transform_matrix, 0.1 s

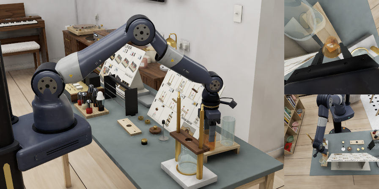R 539 -348 101, 0 0 -100, -57 -82 0, 53. Base. Camera -497 -1098 762, 63 69 -36, 73 -68 -2
matrix: 0.819 -0.574 0.001 0.539 -0.574 -0.819 0.003 -0.348 -0.001 -0.003 -1.000 0.101; gripper: 0.053
base: 0.000 0.000 0.000

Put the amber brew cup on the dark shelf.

matrix: 0.819 -0.574 -0.002 0.540 -0.574 -0.819 0.003 -0.347 -0.003 -0.002 -1.000 0.103; gripper: 0.047
